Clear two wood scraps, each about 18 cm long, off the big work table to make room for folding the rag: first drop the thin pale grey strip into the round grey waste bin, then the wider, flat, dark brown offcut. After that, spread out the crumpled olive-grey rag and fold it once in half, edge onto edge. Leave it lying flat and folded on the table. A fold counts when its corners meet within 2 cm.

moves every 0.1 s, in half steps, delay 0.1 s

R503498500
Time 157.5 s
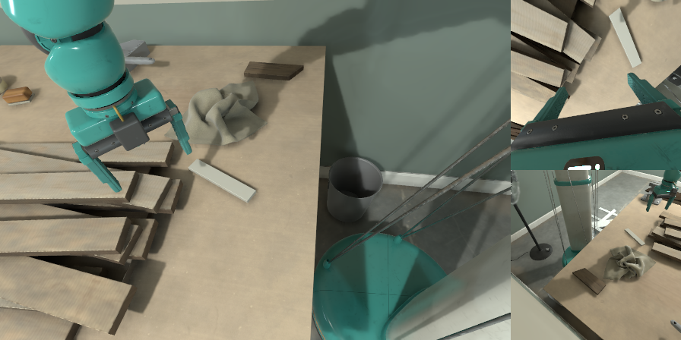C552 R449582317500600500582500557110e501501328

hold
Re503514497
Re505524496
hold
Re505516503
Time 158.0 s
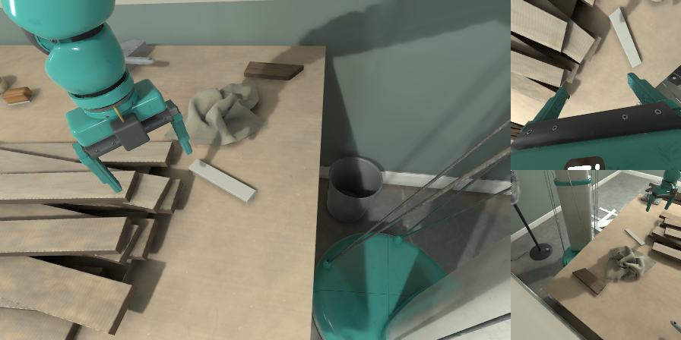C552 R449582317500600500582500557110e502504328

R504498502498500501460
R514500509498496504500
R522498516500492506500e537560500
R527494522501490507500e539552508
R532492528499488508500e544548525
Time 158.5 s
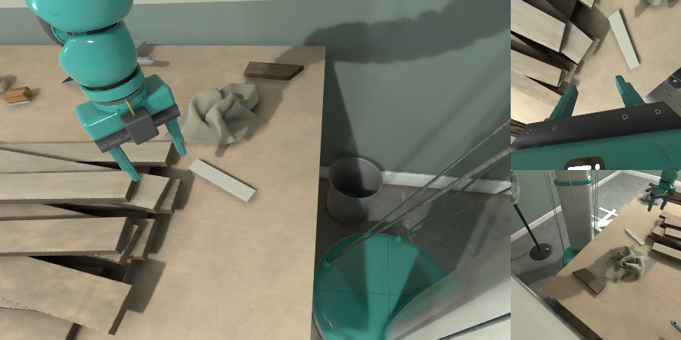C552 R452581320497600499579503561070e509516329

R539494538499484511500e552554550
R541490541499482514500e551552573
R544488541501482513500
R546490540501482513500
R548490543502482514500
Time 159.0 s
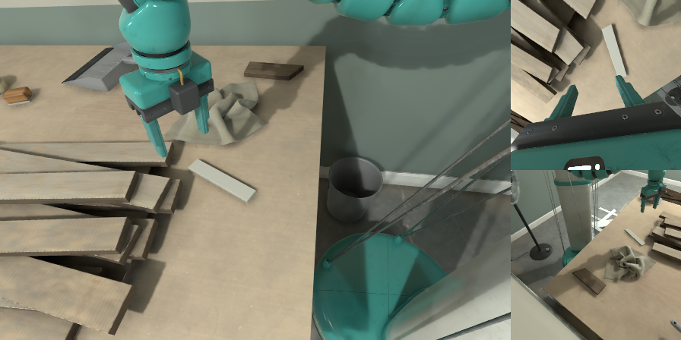C552 R462578330484599497568513572070e522530349

R552490547502478514500e548520612
R551492546503480513500e543510601
R543496537502484509500
R528496523501490504500
hold
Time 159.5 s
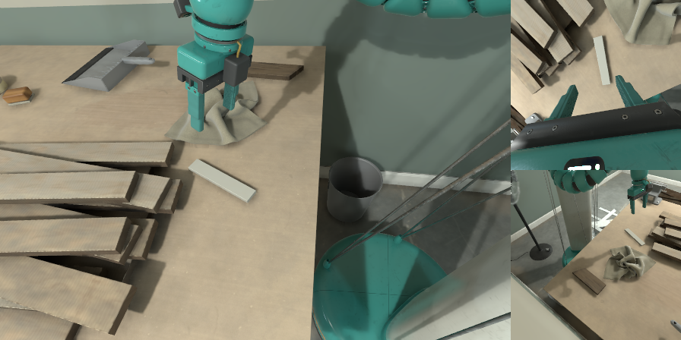C552 R473576340473596497554518582070e532533372

hold
R503500497
R503500497
R502504499
R502512499e500512500
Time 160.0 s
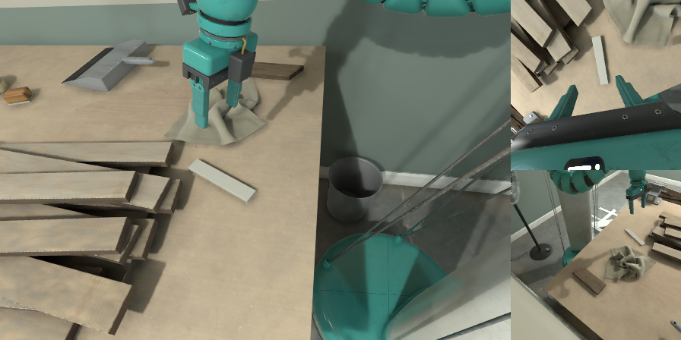C552 R474577341474597496554518582070e532533372

R502526499
R502540499e502540499
R500550500e502552499
R502552499e500552500
R502530499e498532501
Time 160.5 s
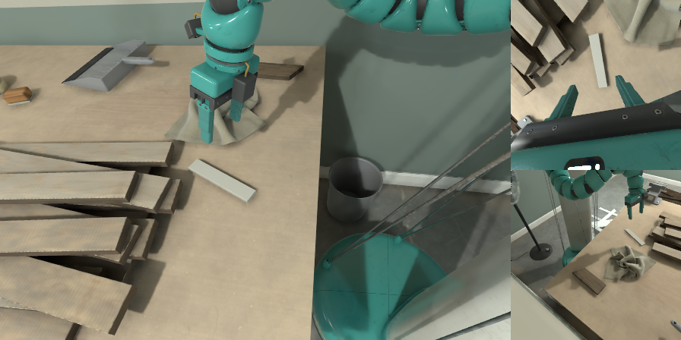C552 R474588341474597496554518582070e532544372

R502530499e500530500
R502540499e500542500
R500546497e500548497
R499544498e499546498
R502544499e500546500
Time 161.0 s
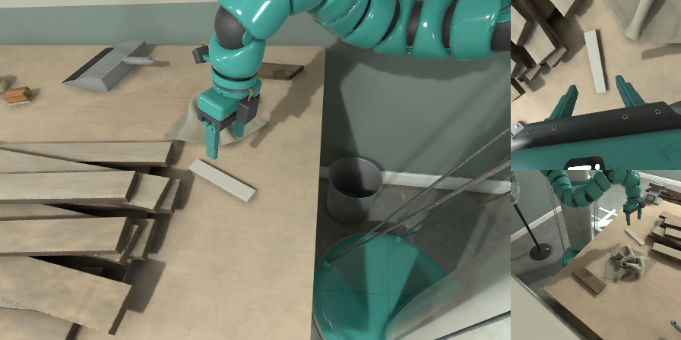C552 R474598341474597496554518582070e532554372

R502546499e500548500
R502542499e500546500
R502532499e497538500
R502518499
hold
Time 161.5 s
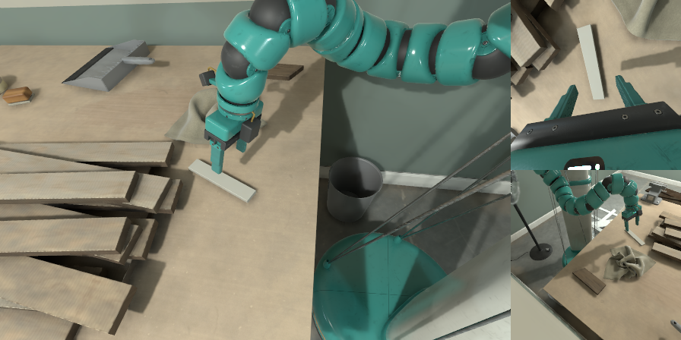C552 R474608341474597496554518582070e532564372

hold
hold
hold
hold
R493508498502500490500
R485518498503500482500
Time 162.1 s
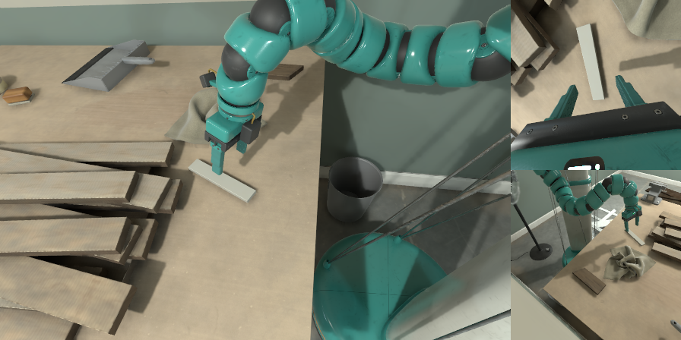C552 R474608341475597496554517582070e531564370

R480524496504500478500
R478524496503502479500e469474423
R479524494503502479500e470474414
R486534496504500483500e472490426
R488538495505500488500e476498439
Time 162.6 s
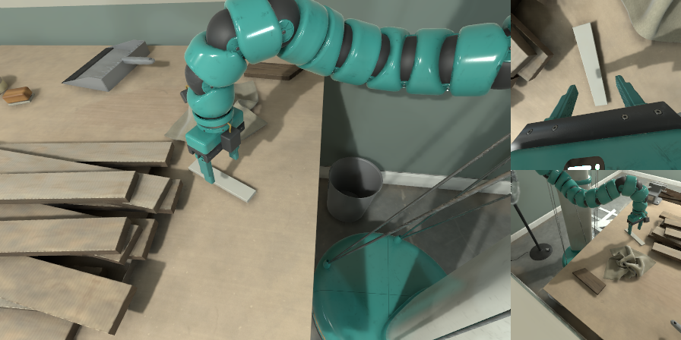C552 R468615340495600498557504582070e523560352

R493542498505500493500e486508459
R496538498e494516481
R498526501e500514494
R498508501
hold
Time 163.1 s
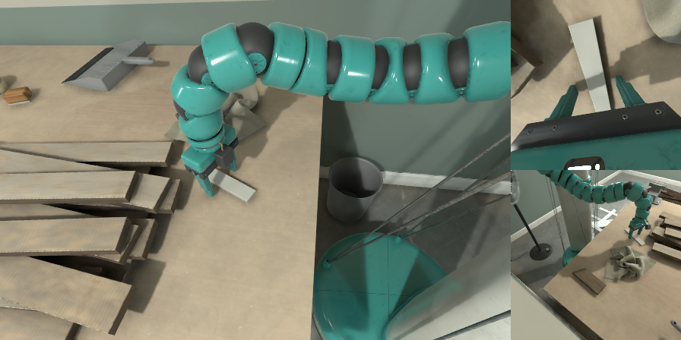C552 R467624340500600500557500582070e521562346

R502500499500500500460
R502500499500500500460
R502498499500500500460
R503498500500500500460
R503498500500500500473
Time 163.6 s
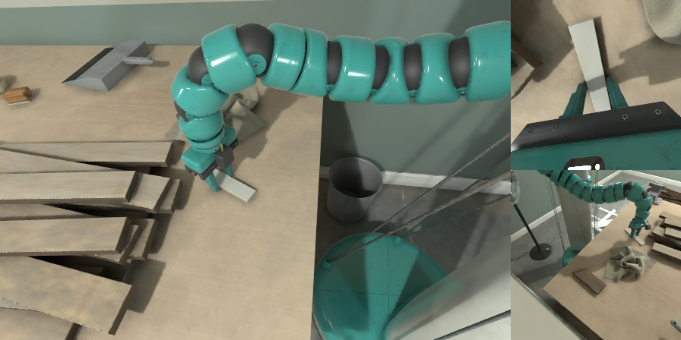C552 R467624339500600500557500582031e521562346

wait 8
R502498499
hold
hold
R503480503498500510500
R504458507497500518500e532504560
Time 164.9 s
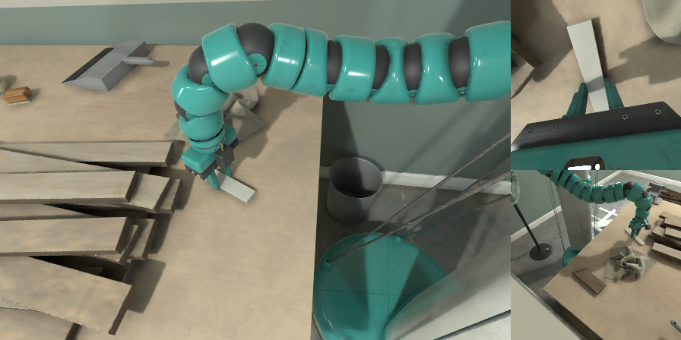C552 R467624339500600500557500582031e522562348

R509450511497500524500e536506583
R511454509497500524500e537504585
R512456511496500525500
R515454517495500528500
R518452527497500530500
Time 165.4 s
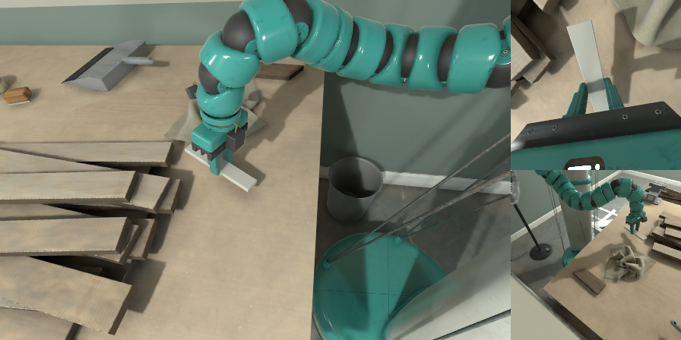C552 R469611343476597498555515582031e532562370

R530452546497504527500
R539458572499510520500
R547474589501512510500
R548488594503512503500
R548494597504514502500
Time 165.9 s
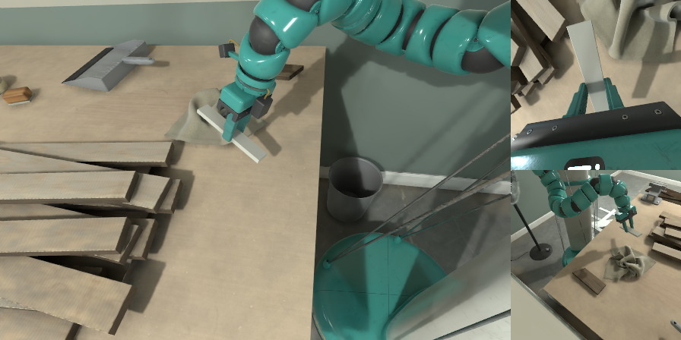C552 R478602359459591501557525579031e546559394

R549494601506514500500e546524564
R551494604504514499500
R551494604505516496500
R553498603506516492500
R556498600504514489500
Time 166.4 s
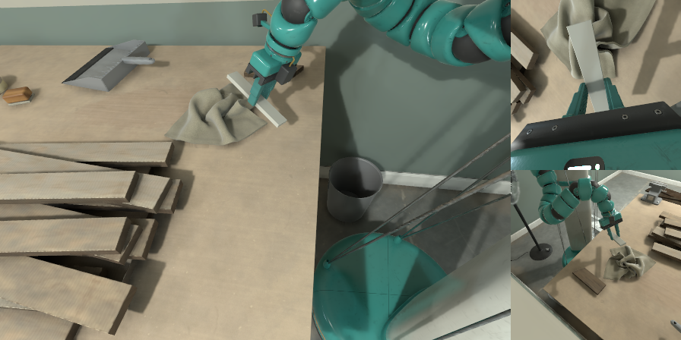C552 R492601386461591511567520572031e559561411

R559498600504514489500
R560500599506514495500
R562502597505514496500e574488547
R563502596503514495500
R566502594502514490500
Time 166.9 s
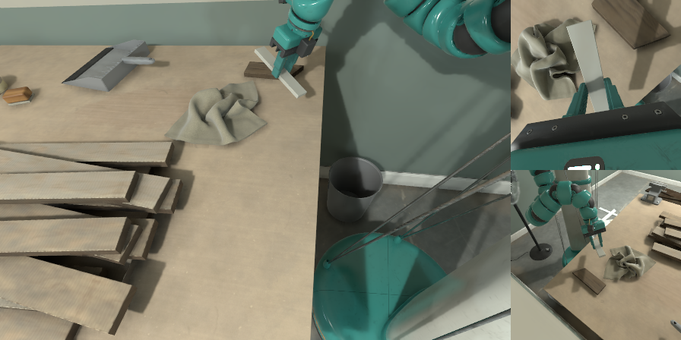C552 R507602412468593518576513564031e575558425

R569504591501514489500
R571508587501514492500
R576512580505514496500
R583518571503514495500
R591522561498514491500
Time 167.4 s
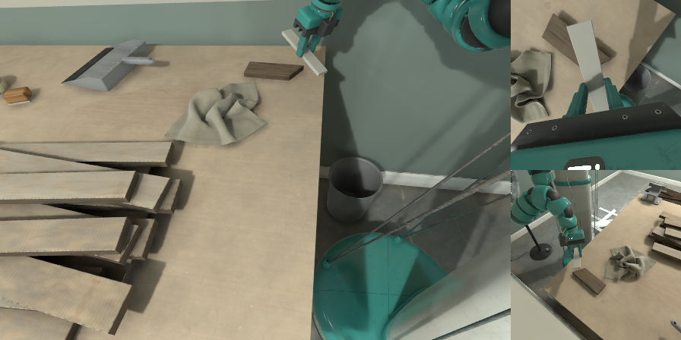C552 R526604436477594523584507554031e594559433

R596528549494514490500
R601534536491514489500
R603540524487514488500
R603546511481514485500
R598554502485514486500
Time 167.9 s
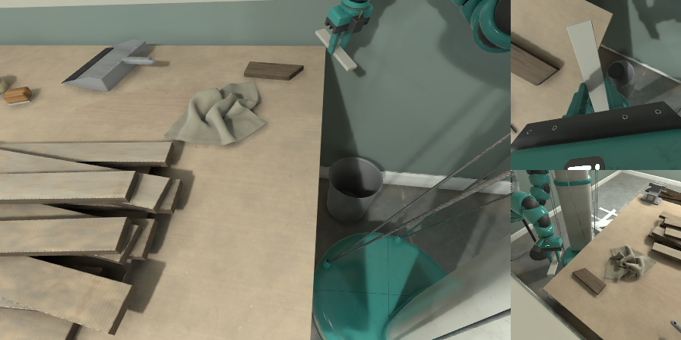C552 R553614447489598517590503542031e614564434

R592562496492514494500e573544468
R581570492499512498500e575552452
R571582490498512501500e564562446
R557590489496514498500e544566448
R543598486492514497500e523564456
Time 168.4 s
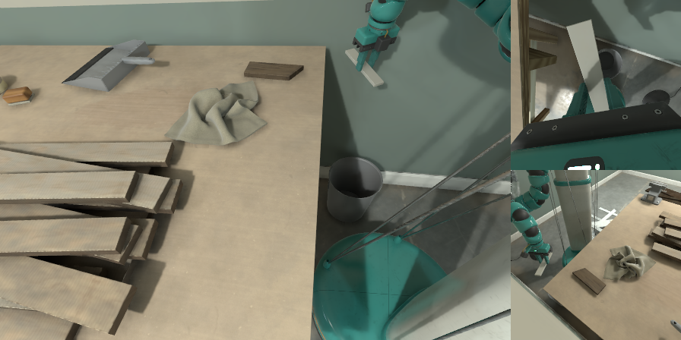C552 R575633446494599511595502531031e631578423

R531602484492512497500e510568457
R522604483497512500500e509568452
R515604481501512502500e506572447
R515604481504512502500e506566449
R513606481505512503500e507558457
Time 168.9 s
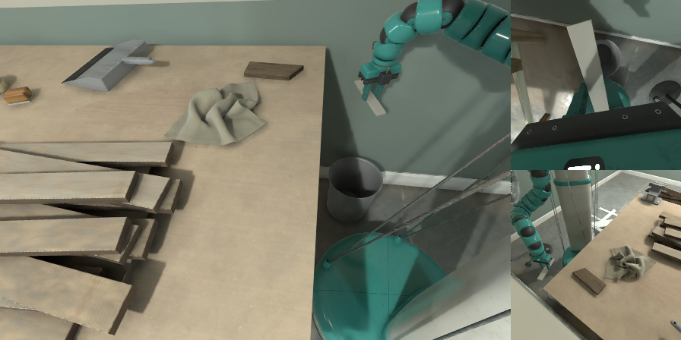C552 R582662442497600507598502520031e633597410

R512606484507512502500e505550466
R511604485506512500500e499550472
R509604486504510502500e497552476
R508606488503508503500e493554477
R506606489e488554481
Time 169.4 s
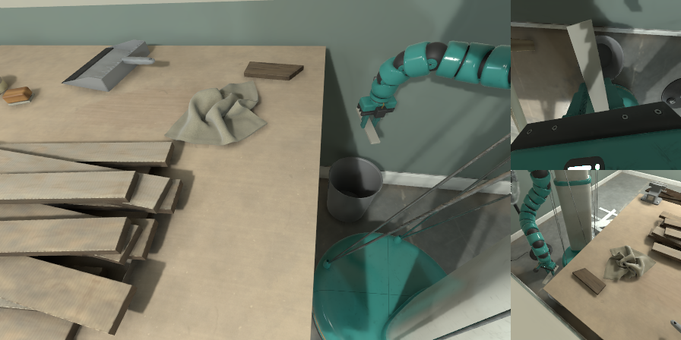C552 R587691439497599510600502509031e632611403

R506606489
R505606490
R502604490504500502500
R502604490
R505596490
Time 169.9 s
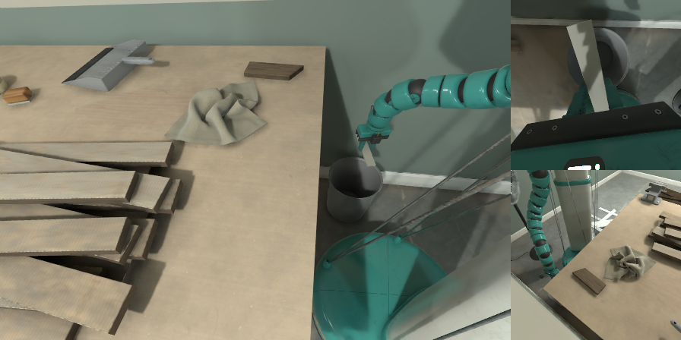C552 R589720436497599510600503508031e624626399

R503582492e443542484
R498570494e434534486
R496560493e435524499
R496548495e438514512
R493534498
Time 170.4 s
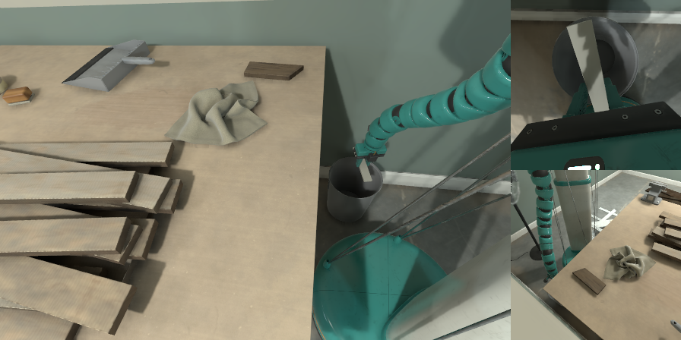C552 R591741435496599511600503509031e608634398

hold
hold
hold
R497498500
R499498498500500500539
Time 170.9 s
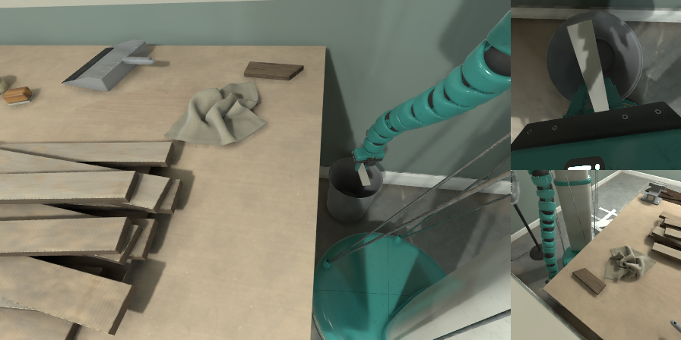C552 R591745435496599511600503509031e604634399

hold
hold
hold
hold
hold
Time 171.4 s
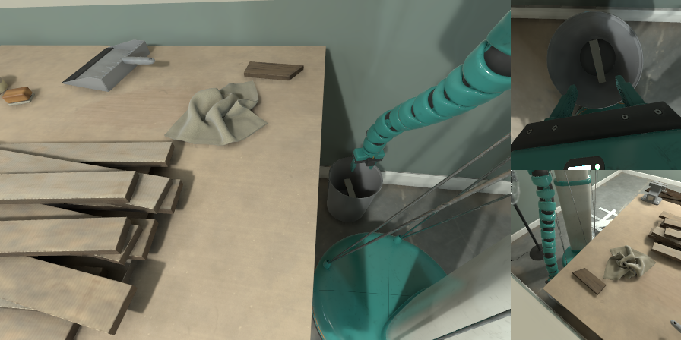C552 R591745434496599511600503509070e604634399

hold
hold
hold
hold
R497500500
hold
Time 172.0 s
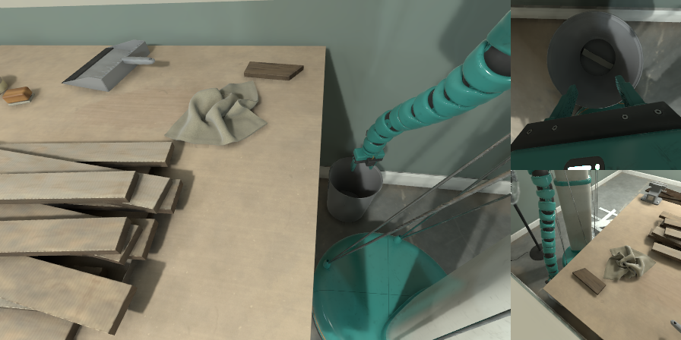C552 R591745434496599511600503509070e604634400

hold
hold
R498478501500496500528
R497460503500492500500
R497448500500490500500
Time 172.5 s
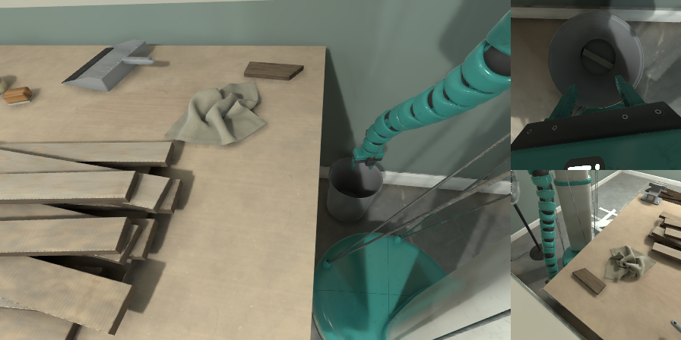C552 R590742435497599511599502510070e610633398

R494436502501490502500e564478494
R494426502500488500500
R494416502498484501500
R491404505498482501500
R492396507500482500500
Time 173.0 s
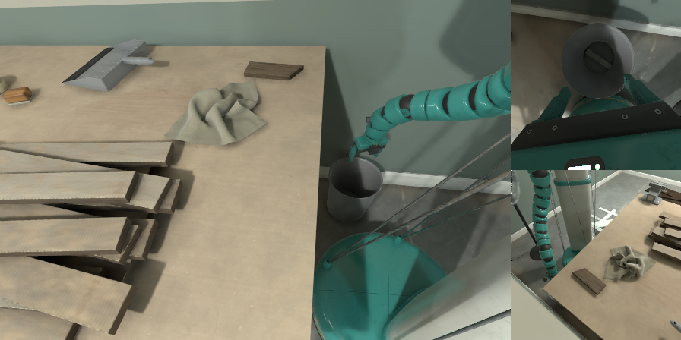C552 R589723436496599511598502522098e625625397

R489392509499482498500
R490392506497480500500
R487390509497480500500e526438530
R487388509497480500500e521436532
R487388509499480498500e514436531
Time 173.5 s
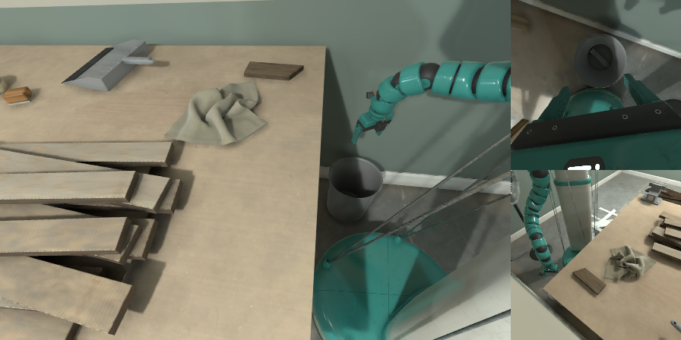C552 R586694438494599510592501538098e633610403

R485388510499480498500
R482390513499480498500
R482390513497478500500
R485390513497478497500
R481388514499478498500e493448541
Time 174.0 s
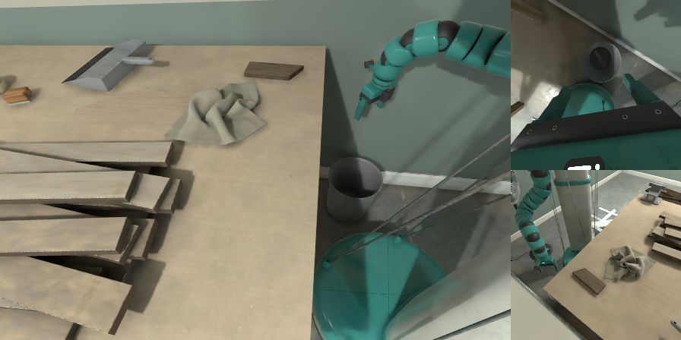C552 R582664441493599509584501555098e634595410

R481390514499480498500e493440549
R476390515499480498500e488432559
R469392514499480498500e479430564
R455396513499480498500e469428565
R443402511502478499500e458428561
